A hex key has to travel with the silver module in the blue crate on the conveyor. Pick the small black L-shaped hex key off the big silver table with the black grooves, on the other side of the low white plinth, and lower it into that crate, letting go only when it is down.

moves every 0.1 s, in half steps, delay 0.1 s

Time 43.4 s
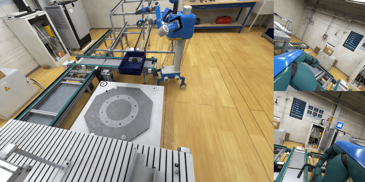C546 R490651757446583483427464558000t518536606i520552608m507544566e561660820 L501586671434537566571502570096t515512623i521394624m504394625e564619592

hold
hold
hold
hold
hold
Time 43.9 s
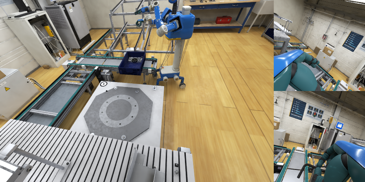C546 R490650757446582483427464558000t518536606i520552608m507544566e559660820 L501585671434537566571502570096t515512623i521394624m504394625e563619592

hold
hold
hold
hold
R503502501 L503502501
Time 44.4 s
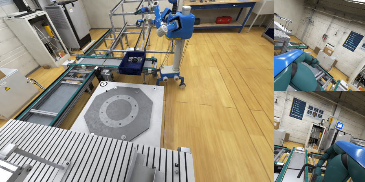C546 R490650757446582483427464558000t518536606i520552608m507544566e559660820 L500585671434537566571502570096t515512623i521394624m504394625e563619592

R500512500e500514500 L502512499e500514500
R503522501e497526499 L503522501e498526501
R503530501e497536499 L503530501e498536501
R503536501e499540498 L503538501e498542501
R502546499e502546499 L503546501e500548500
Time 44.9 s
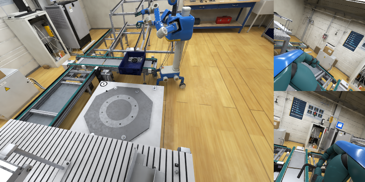C546 R490657757446582483427464558000t518536606i520552608m507544566e560667820 L500592671434537566571502570096t515512623i521394624m504394625e563626592

R502552499e504550500 L502552499e501552497
R503546501e503546501 L502546499e502548499
R503544501e500544500 L503542501e500546500
R503546501e500548500 L503544501e500548500
R502544499e499548498 L503544501e500548500
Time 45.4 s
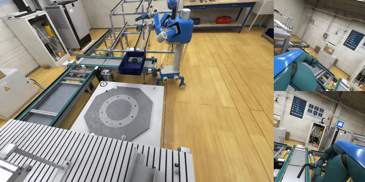C546 R490671757446582483427464558000t518536606i520552608m507544566e560680820 L500605671434537566571502570096t515512623i521394624m504394625e563638592

R500540500e499544498 L502542499e498546501
R502536499e499542498 L503538501e498542501
R503536501e500540500 L503536501e498540501
R503540501e500542500 L503538501e500542500
R503540501e498542501 L503540501e500544500
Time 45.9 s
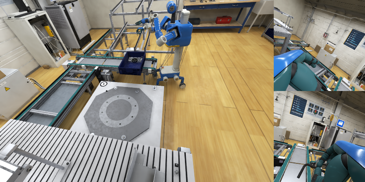C546 R490682757446582483427464558000t518536606i520552608m507544566e560691820 L500616671434537566571502570096t515512623i521394624m504394625e563649592

R503540501e497544499 L503542501e498546501
R502544499e500548500 L502544499e500548500
R502542499e499546498 L502542499e498548501
R502540499e499544498 L503540501e498544501
R503538501e500542500 L503538501e500542500
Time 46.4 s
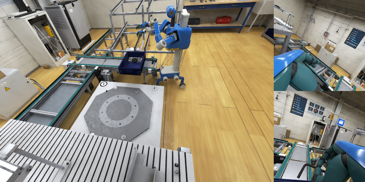C546 R490693757446582483427464558000t518536606i520552608m507544566e560702820 L500628671434537566571502570096t515512623i521394624m504394625e563661592

R503540501e500544500 L503540501e500544500
R503540501e500544500 L503540501e500544500
R500540500e499544498 L503540501e498544501
R501540502e500544500 L502540499e500544500
R503540501e500542500 L502540499e498546501
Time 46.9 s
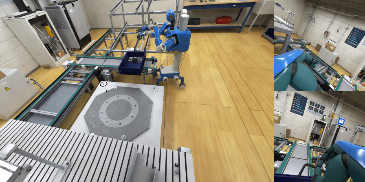C546 R490704757446582483427464558000t518536606i520552608m507544566e560714820 L500639671434537566571502570096t515512623i521394624m504394625e563672592

R503538501e500542500 L503538501e498544501
R502534499e497540499 L503534501e498540501
R502526499e492534497 L503526501e497532504
R502516499e495522498 L502516499e496522502
hold
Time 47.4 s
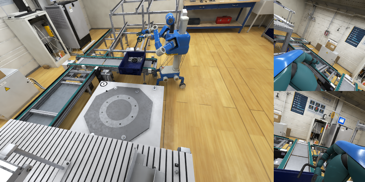C546 R490713757446582483427464558000t518536606i520552608m507544566e559723820 L500648671434537566571502570096t515512623i521394624m504394625e563681592

L504498500
hold
hold
hold
R485504483500498496500
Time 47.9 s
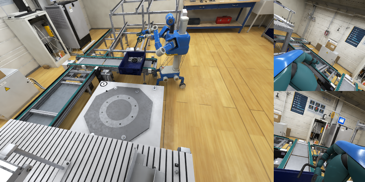C546 R490713757446582483427464558000t518536606i520552608m507544566e559723820 L500648671434537566571502570096t515512623i521394624m504394625e563681592

R468512464497496490500
R456532448497496486500
R452554441495494482500
R455574442495492482500
R460584448494492480500t501504498i500496498
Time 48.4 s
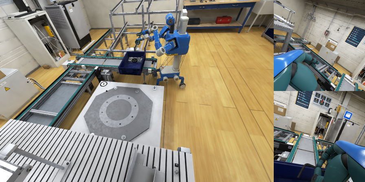C546 R479724745458588479420475555000t518536606i520552608m507544566e552726809 L500648670434537566571502570096t515512623i521394624m504394625e563681592

R464594456494492480500t501505498m500500499e493528465
R468598460494492480500i501495497m500500498e497526472
R472602467494492480500t501506498m500500497e502528472
R475602472494492480500t501506497i501494496e504528473
R477606473494492480500e506528472
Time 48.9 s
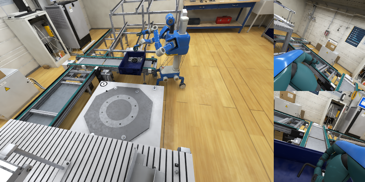C546 R471750734477593472414493550000t518537607i519552608m507544564e551733800 L500648670434537566571502570096t515512623i521394624m504394625e563681592

R479604477493492481500m500501499e503526471
R481608480494494479500e502524470
R480608483494494480500e502520468
R483608484494494483500
R485608488495494487500
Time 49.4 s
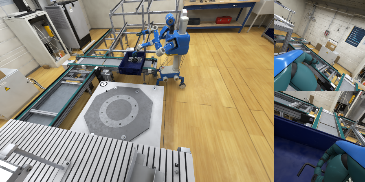C546 R467779728496594467411512545000t518537607i519552608m507545563e551739792 L500648670434537566571502570096t515512623i521394624m504394625e563681592

R488608490
R489604492
R493594495
R495580498
R497562499
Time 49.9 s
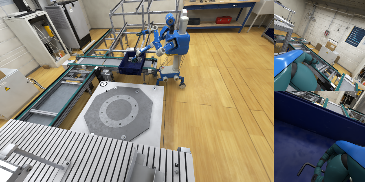C546 R464805726500594466411515543000t518537607i519552608m507545563e553745783 L500648670434537566571502570096t515512623i521394624m504394625e563681592

R498544501e498504483
R498522501
Rt500504498i501495497
Rt500503499i500497498m500499501
Rm500499502
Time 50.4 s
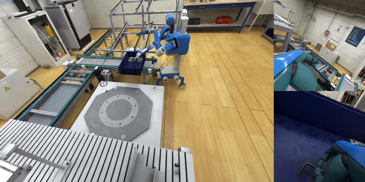C546 R463811726499594466411515543000t518537607i519552608m507545563e553745780 L500648670434537566571502570096t515512623i521394624m504394625e563681592

Ri501497498m500499503
hold
hold
R503502501
R503506501
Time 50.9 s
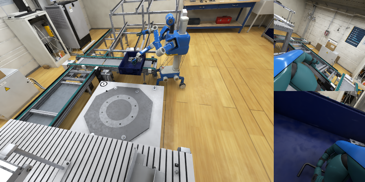C546 R463811726499594466411515543000t518537607i519552608m507544566e553745780 L500648670434537566571502570096t515512623i521394624m504394625e563681592

R502510499
R500508500
R500508500
R501508502
R501510502
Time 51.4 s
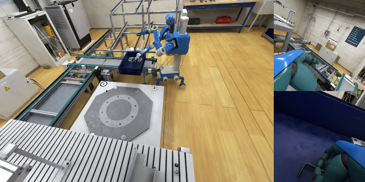C546 R463815726499594466411515543000t518537607i520552608m507544566e553746779 L500648670434537566571502570096t515512623i521394624m504394625e563681592

R501510502
R500508500
R503496501t500504498i500496498
R503496501
hold
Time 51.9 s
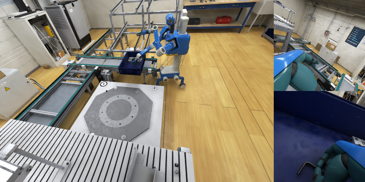C546 R464815726499594466411514543000t518537607i519552608m507544566e554746779 L500648670434537566571502570096t515512623i521394624m504394625e563681592

Rm500500499
hold
hold
Rt500502499i500498499
Rt500501500i500499500
Rt500498500i500502500m500500501
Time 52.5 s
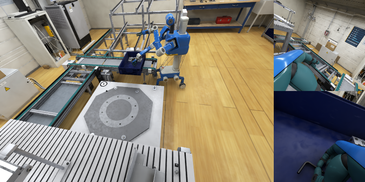C546 R463815726499594466411514543000t518537607i519552608m507544565e554746779 L500648670434537566571502570096t515512623i521394624m504394625e563681592

Rt500496500i499504500
Rt500492500i499511500m500500502
Rt500491502i498516500m500500502
Rt499495500i498515499m500500502
Ri499511499m500500506
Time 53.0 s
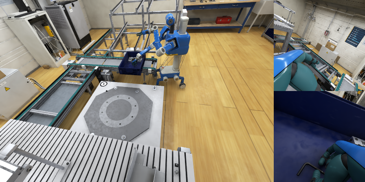C546 R463815726499594466411514543012t518528608i518566607m507544567e554746779 L501648670434537566571502570096t515512623i521394624m504394625e563681592

R501494502i499507500
R503478501m500500505
R503454501i500499501
R506428504i500495501
R511408503i501494501
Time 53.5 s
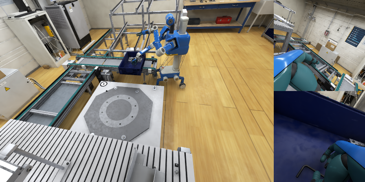C546 R464807726499594466411514543014t517528607i517570607m507544574e554745782 L500648670434537566571502570096t515512623i521394624m504394625e563681592

R513392504
R518386504500500500500e490474539
R523384506503500505500i500499500e491474540
R529386508506502512500e497478538
R536392509510502524500e505488536
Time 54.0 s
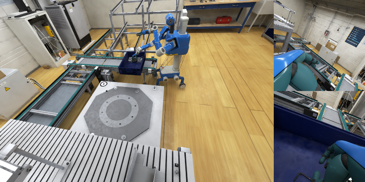C546 R469779728494595468411509544012t517528607i518566608m507544574e553740793 L500648670434537566571502570096t515512623i521394624m504394625e563681592

R545396509512504532500e511492535
R555404510514504536500e514494536
R563412513515506535500
R573432516515504533500
R576454517513504529500
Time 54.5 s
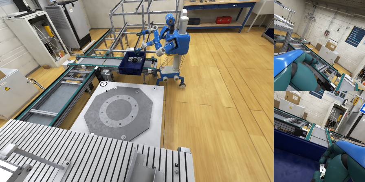C546 R482756731465592480414477546012t517528607i518566608m507544574e557739802 L500648670434537566571502570096t515512623i521394624m504394625e563681592

R572476517511504526500
R556492514508504521500
R530500507
hold
hold
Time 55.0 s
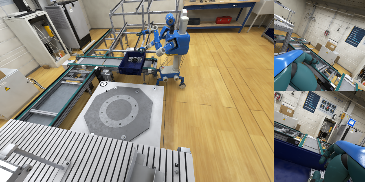C546 R493753734452587486420463547012t517528607i518566608m507544574e563742806 L500648670434537566571502570096t515512623i521394624m504394625e563681592

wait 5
R503496501
Re495494503
hold
hold
hold
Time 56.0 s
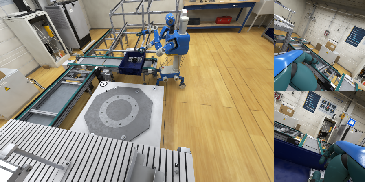C546 R493753734452587486420463547012t517528607i518566608m507544574e562741806 L500648670434537566571502570096t515512623i521394624m504394625e563681592

hold
hold
hold
hold
hold
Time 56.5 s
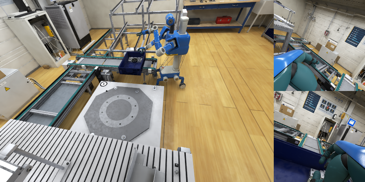C546 R493753734452587486420463547012t517528607i518566608m507544574e562741806 L500648670434537566571502570096t515512623i521394624m504394625e563681592

done
